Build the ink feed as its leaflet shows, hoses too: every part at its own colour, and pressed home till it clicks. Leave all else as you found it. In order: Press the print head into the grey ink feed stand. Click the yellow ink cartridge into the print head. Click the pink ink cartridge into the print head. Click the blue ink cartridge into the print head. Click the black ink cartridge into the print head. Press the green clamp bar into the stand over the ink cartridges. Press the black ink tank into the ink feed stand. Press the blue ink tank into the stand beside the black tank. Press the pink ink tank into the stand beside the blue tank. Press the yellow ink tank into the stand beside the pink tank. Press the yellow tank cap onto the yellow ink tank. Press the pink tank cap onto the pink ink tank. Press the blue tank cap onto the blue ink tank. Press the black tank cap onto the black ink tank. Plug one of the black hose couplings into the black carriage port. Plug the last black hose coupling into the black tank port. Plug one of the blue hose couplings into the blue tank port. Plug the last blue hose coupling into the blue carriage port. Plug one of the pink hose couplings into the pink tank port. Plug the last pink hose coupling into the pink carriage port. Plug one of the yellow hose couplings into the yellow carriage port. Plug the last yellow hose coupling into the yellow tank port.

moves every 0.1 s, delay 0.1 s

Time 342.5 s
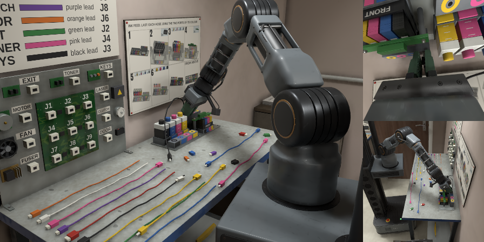C518 R500592558454583533442500419011e542504473

R499513500
R498512500
R499508500
R499503500
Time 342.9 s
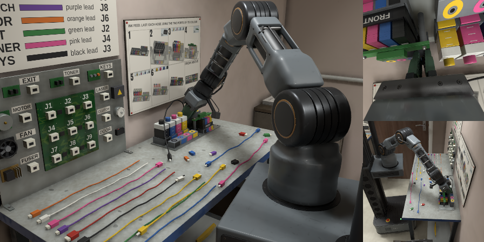C518 R500594558454582533442500419011e542505474

R499501500
R499500500
hold
hold
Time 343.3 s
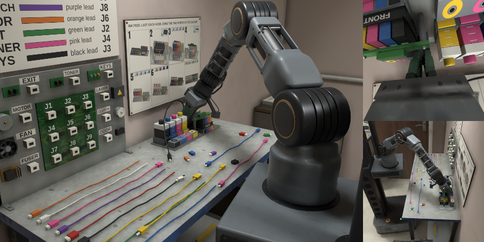C518 R500594558454583533442500419011e542505474

R499500500500500500514
R499500500500500500506
hold
hold
hold
